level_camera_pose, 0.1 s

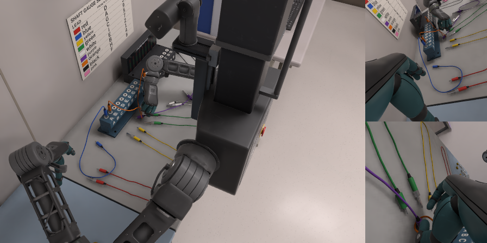R -134 1114 1012, -44 89 -14, 29 -1 -96, 12, tips 17 28 106, 17 66 108, 6 44 74, -10 40 66. L -350 922 589, 0 100 0, -10 0 -100, 96, tips 15 12 123, 21 -106 124, 4 -106 125, -13 -107 122. Base. Camera 1148, 3 76 65, 100 -3 0
R467779503456589486529499404012t500500500i500500500m500500500r500500500 L413731397500600500490500400096t500500500i500500500m500500500r500500500 B500500500

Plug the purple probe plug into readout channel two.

R466779503456589486531500405012t500499501
